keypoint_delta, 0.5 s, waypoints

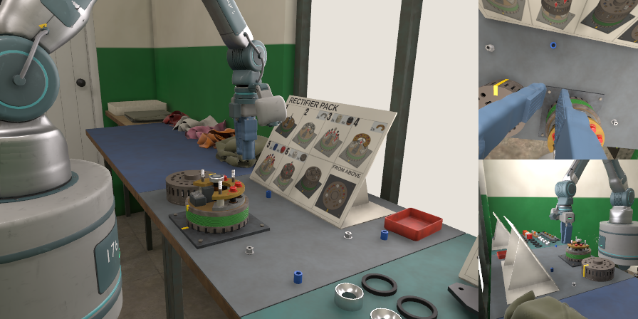R 23 257 957, 2 100 -5, 37 -5 -93, 20. Camera 399, 0 27 96, 100 0 0

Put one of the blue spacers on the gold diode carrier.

R562573543495499507503502511
